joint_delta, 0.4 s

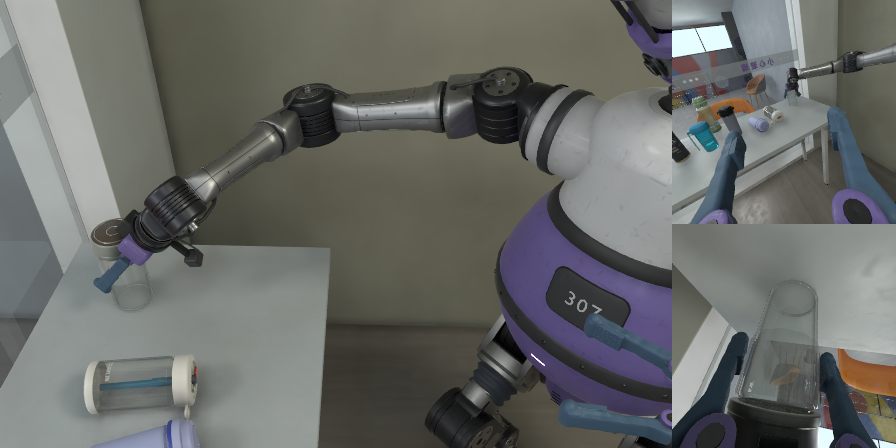R joints 67 60 -67 75 -141 79 -101, 602 -602 835, 31 -57 -76, 88 48 1, 84. L joints 30 51 -23 135 -84 38 -16, 401 90 1040, 31 -95 -7, -95 -32 6, 100. Torso joints 130. Camera 836 193 1534, -52 -57 -64, -73 68 0

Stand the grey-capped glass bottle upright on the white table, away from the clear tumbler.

R524525509628508609542516
